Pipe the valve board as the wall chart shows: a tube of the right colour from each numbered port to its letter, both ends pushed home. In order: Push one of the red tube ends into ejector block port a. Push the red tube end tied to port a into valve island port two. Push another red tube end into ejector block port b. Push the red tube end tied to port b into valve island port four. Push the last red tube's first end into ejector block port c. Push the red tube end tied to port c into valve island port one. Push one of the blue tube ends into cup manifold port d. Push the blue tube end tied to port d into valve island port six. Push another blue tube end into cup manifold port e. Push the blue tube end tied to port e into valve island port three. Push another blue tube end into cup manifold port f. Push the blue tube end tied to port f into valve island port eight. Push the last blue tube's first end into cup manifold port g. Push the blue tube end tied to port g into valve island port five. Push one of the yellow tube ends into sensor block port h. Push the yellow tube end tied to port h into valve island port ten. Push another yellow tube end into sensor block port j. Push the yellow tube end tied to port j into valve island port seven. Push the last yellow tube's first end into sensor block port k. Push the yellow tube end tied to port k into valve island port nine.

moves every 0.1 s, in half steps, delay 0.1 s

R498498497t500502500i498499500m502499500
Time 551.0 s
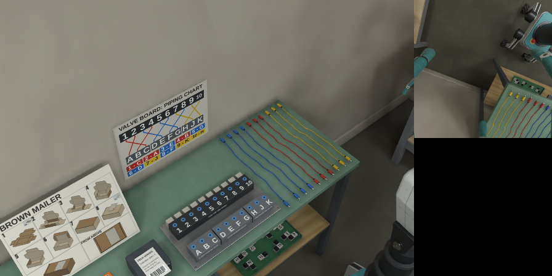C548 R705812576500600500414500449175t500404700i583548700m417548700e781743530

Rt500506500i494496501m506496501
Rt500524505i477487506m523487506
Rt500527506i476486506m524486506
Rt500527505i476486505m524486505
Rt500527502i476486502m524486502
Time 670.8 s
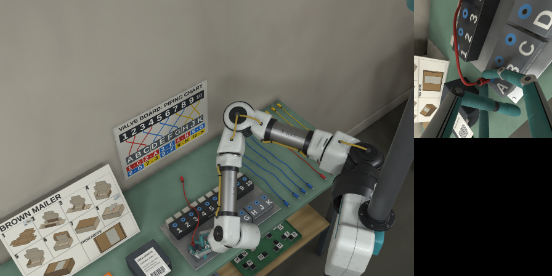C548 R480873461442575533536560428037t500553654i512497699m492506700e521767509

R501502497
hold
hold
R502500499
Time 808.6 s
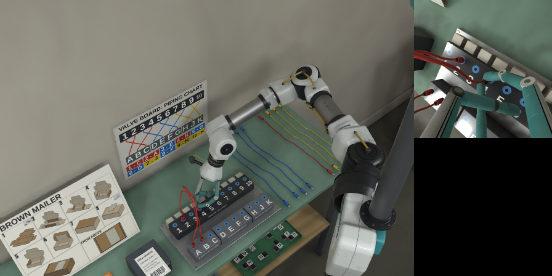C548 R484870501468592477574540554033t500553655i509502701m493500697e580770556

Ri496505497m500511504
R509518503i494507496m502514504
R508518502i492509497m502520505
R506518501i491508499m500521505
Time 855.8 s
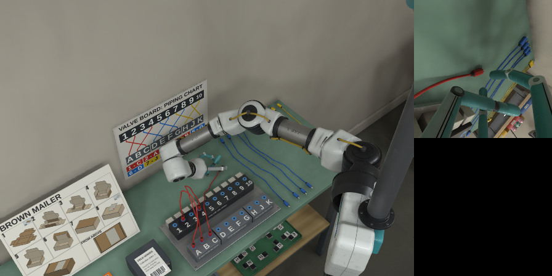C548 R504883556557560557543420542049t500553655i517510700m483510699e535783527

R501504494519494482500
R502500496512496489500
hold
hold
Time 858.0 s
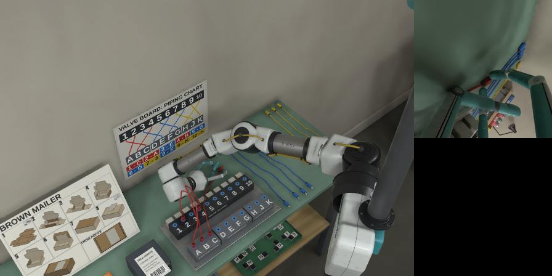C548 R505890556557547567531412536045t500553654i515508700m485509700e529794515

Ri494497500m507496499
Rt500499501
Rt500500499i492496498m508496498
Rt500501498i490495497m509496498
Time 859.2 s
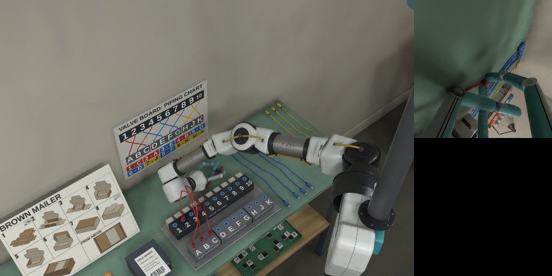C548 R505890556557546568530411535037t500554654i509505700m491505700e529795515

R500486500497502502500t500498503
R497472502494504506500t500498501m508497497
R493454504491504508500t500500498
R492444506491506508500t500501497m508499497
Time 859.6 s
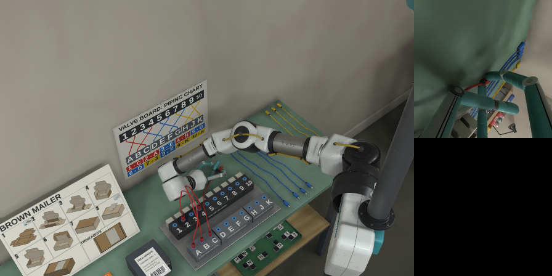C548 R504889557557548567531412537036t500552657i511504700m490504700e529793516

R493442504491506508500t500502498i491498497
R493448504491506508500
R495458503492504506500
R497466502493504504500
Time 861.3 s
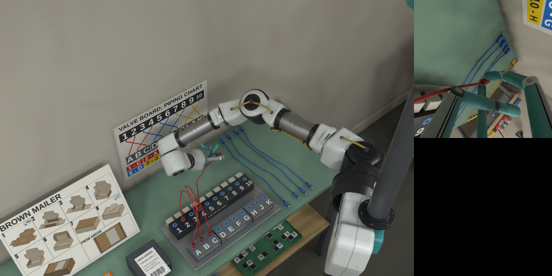C548 R503864557551559562538420546038t500553654i511503700m490504699e537770531

R530390461505456497500
R532396455503448498500
R533398449502444499500e547408524
R527394443502448499500
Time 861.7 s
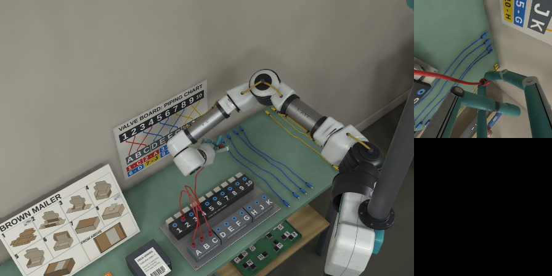C548 R506846552532558575524418553038t500553654i511503700m490504699e546754537

R515390440503458498500
R503388436502472496500
R487390434505484497500
R480394429505490497500e485430459
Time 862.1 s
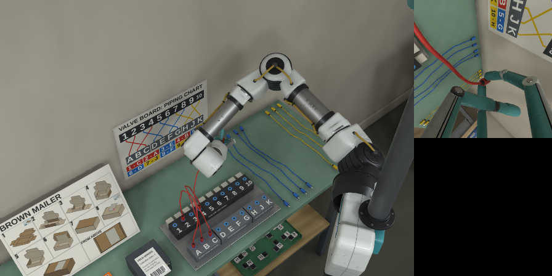C548 R507829543516557581512418556038t500553654i511503700m490504699e550743538

R474398424506492498500e472422439
R472402418506492498500e469406420
R466408412506490498500e470416419
R462414410504488499500e474420414
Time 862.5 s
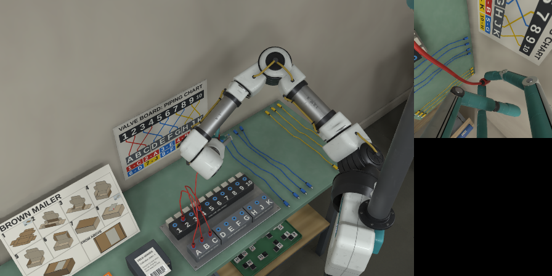C548 R501810529511554584508416553038t500553654i511503700m490504699e544726524

R455424407502482499500e479430418
R450432406500476500500e482440423
R441442404500468500500
R437450405500460500500
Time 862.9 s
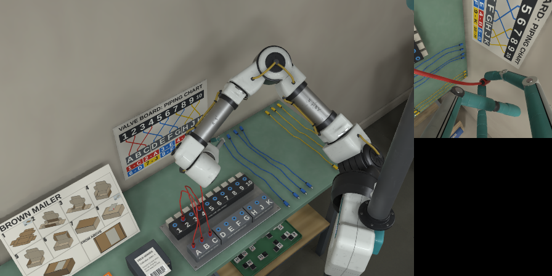C548 R492799514501553585501415553038t500553654i511503700m490504699e541715510

R431464411500452500500
R430474419500446500500
R434486429497444499500
R439492437497444499500
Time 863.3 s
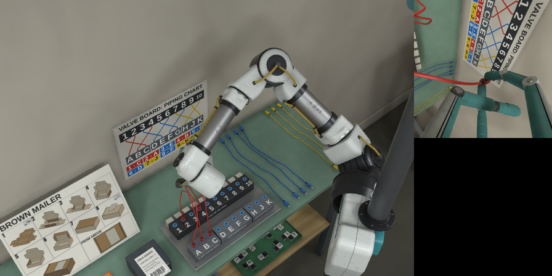C548 R478794500476553581485415551038t500553654i511503700m490504699e540711504

R449498445496448498500
R461498449496454498500
R471500452496462498500
R477498458494468499500e509506521
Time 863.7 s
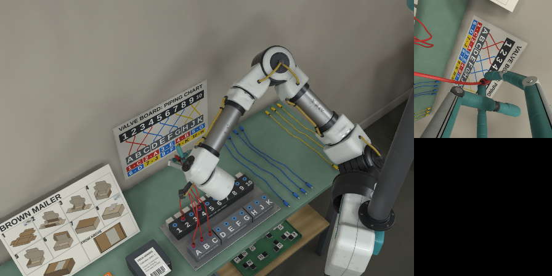C548 R469794490456555571470417547038t500553654i511503700m490504699e541710505

R482500466497474499500e505510523
R488500474497480499500
R493500483
R498498489498494501500
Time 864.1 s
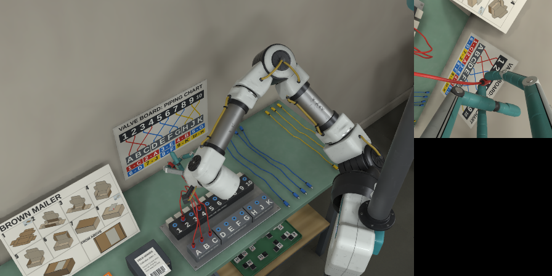C548 R466795485448557563464418544038t500553654i511503700m490504699e542711507

hold
R502496496500498500500
hold
hold
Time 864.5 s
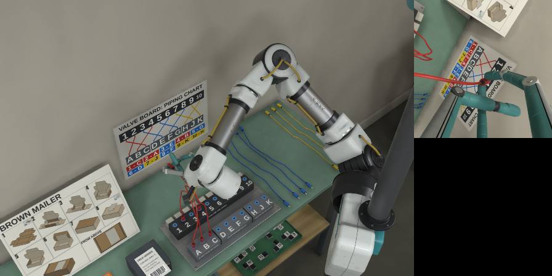C548 R466794485447557562463418543038t500553654i511503700m490504699e542711508

R501498497
R497504495499496498500
R489512491495490496500
R480528487489484491500
R469546489486482486500
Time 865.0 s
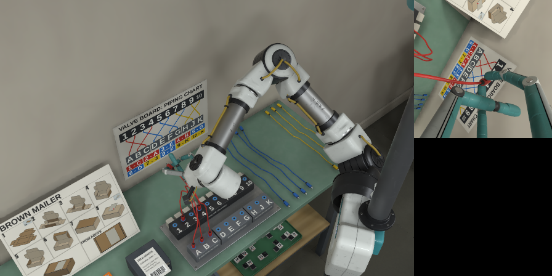C548 R464796484446559560461419543038t500553654i511503700m490504699e542712510

R461564495478484478500
R458578502472490473500
R460582505466496467500
R468578509463500462500
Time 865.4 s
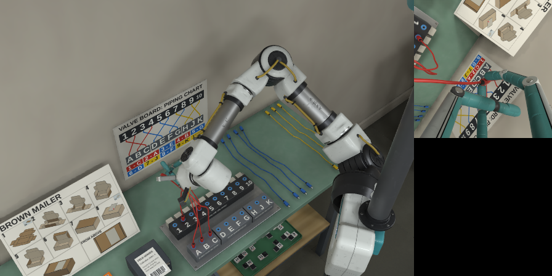C548 R458808483450573547447431550038t500553654i511503700m490504699e540722517

R475572509461502459500
R479568509458504458500
R481566508459504460500
R485566510459506460500
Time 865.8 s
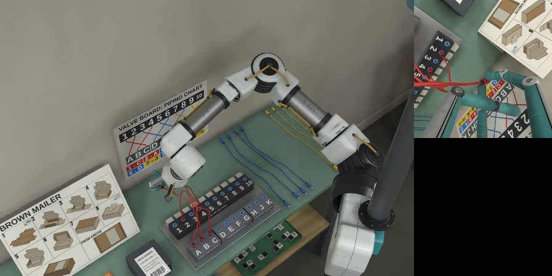C548 R455820483468589532436455562038t500553654i511503700m490504699e538731521

R486566512457506461500
R490566514457508461500
R489568517457510461500
R493570519459510463500
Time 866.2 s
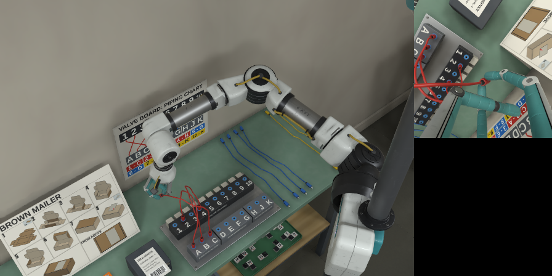C548 R454833484491599509431488572038t500553654i511503700m490504699e535746525

R494576521459512463500
R499582524457512464500
R503584527460514464500
R509584528465514466500
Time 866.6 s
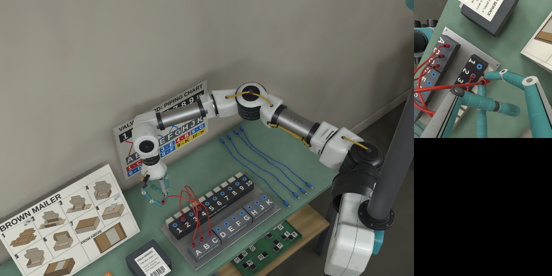C548 R454847487517597481439526575038t500553654i511503700m490504699e528767521

R515578519471512471500
R521574503481510482500
R526564488489506488500
R524552479496502493500
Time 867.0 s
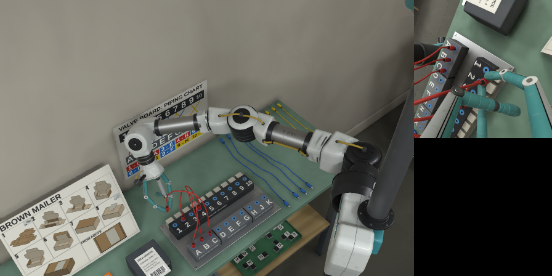C548 R457859489529589464449546573038t500553654i511503700m490504699e525779515

R521540474498500494500
R515530476499500496500
R512520482
hold
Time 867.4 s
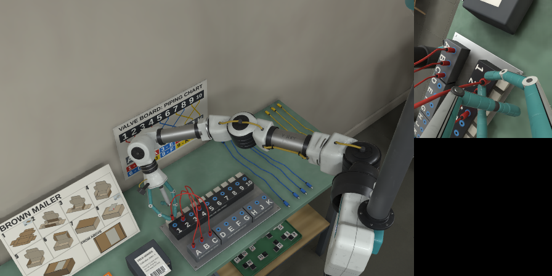C548 R460867486532587462452550572038t500553654i511503700m490504699e525785513

R504500495500500500500
R503498498
hold
hold
hold
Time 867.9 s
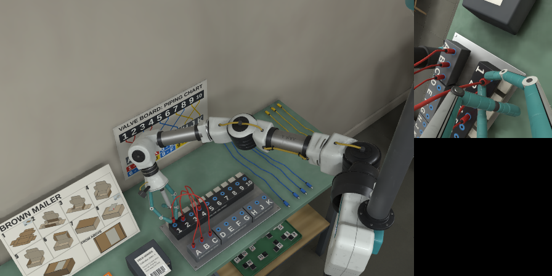C548 R461869485533586462452550572038t500553654i511503700m490504699e525785513

R506502494501500502500
R511506491505500504500
R511508491
R507508493
R502508496
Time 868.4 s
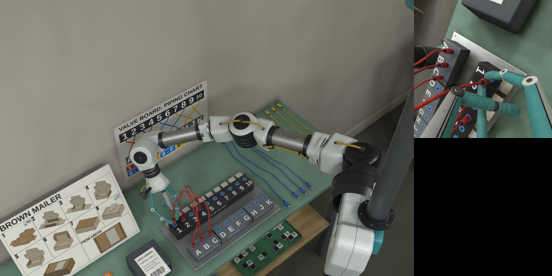C548 R462870484532588463451548573038t500553654i511503700m490504699e527785516

R502508496
R502506496
R503504498
hold
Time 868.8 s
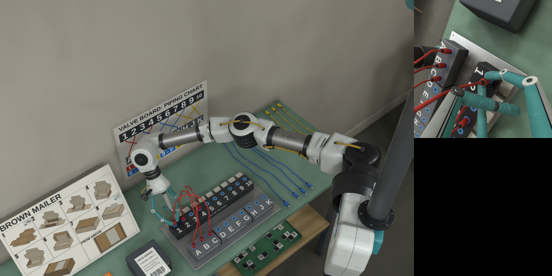C548 R462872484532588464451548573038t500553654i511503700m490504699e526786515

hold
R502500496
hold
hold
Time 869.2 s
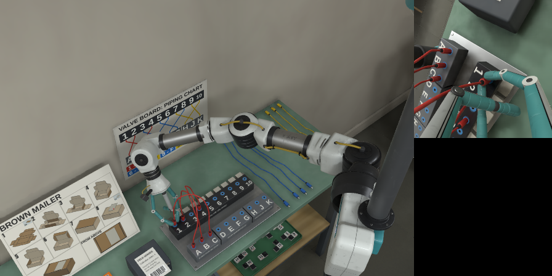C548 R462872484531588463451548573037t500553654i511503700m490503699e526786515

R502502499i492498497m508499497
Rm508498497
hold
R502500496i493499498
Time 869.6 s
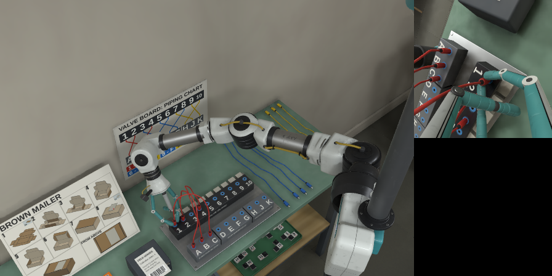C548 R462872484531588463451548573037t500553654i511501699m490502699e526786515

Rm507499498
hold
hold
hold
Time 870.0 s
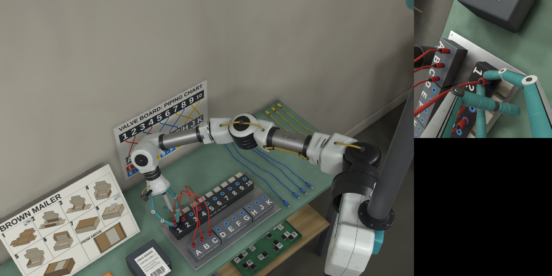C548 R462872484532588464451548573037t500553654i511501699m489501698e526786515

R503500498
R502502499
hold
hold
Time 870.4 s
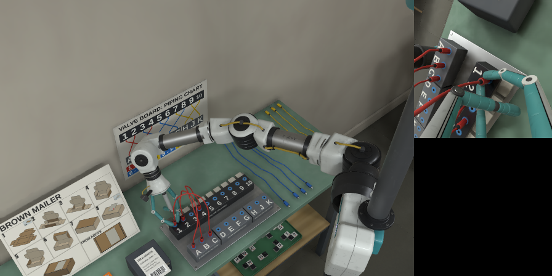C548 R462873484531588464451548573037t500553654i511500699m489501698e526786515

hold
R503502498
R503504498
hold
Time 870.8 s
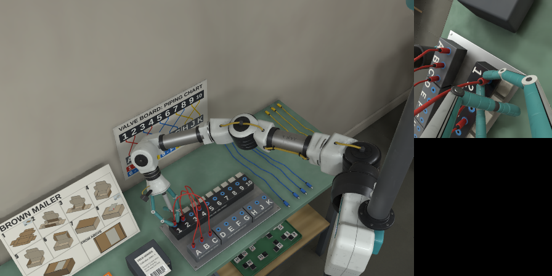C548 R462873484532588463451548573037t500553654i511500699m489501698e526787515

hold
hold
R501498497
hold
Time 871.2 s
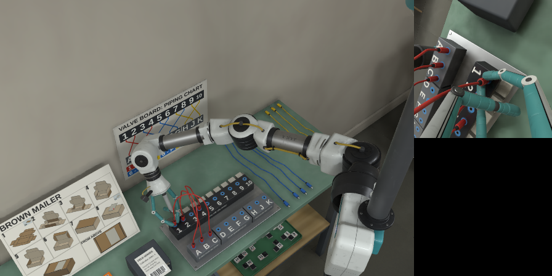C548 R462874484532588464451548573035t500553654i510500698m491501698e526787514

hold
hold
Ri492506502m507504502
Ri488508501m512505501
Ri486508501m514508501
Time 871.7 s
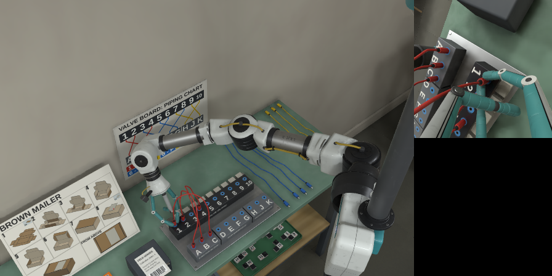C548 R462874484532588463451548573036t500553654i510501699m490502699e526787514

Ri482504497m517505498
Ri479501494m520502495
Ri480500494m520499494
hold
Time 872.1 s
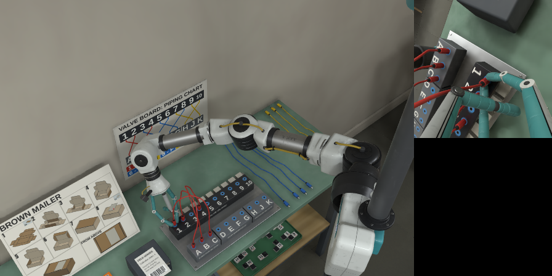C548 R462873484531588463451548573039t500553654i510507703m490508703e526787514

hold
hold
hold
R505504497
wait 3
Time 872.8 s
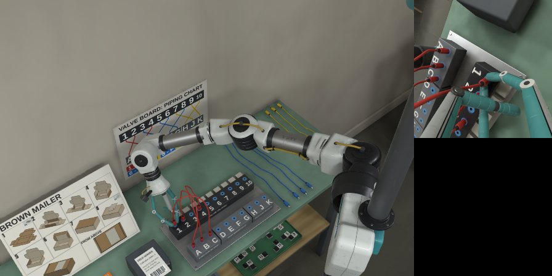C548 R462873484531588463451548573039t500553654i510507703m490508703e526787514

Ri503502500m497502500
Ri504503500m495503500
Ri506504500m494504500
Rm496502500
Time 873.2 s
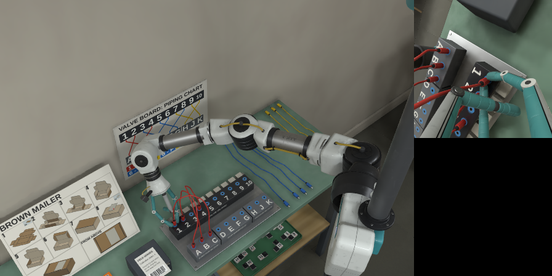C548 R462874484531588463451548573043t500553654i512508703m487509703e526787514

Ri504503501m498501501
Ri502503503m501500502
Ri499502502m503499502
Ri496501502m505498502
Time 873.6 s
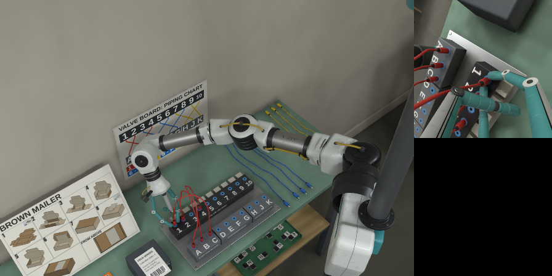C548 R462874484531588464451548573044t500553654i513508704m486509704e526787514

R502502496i495501501m507498500
hold
hold
Ri501502498m496504498
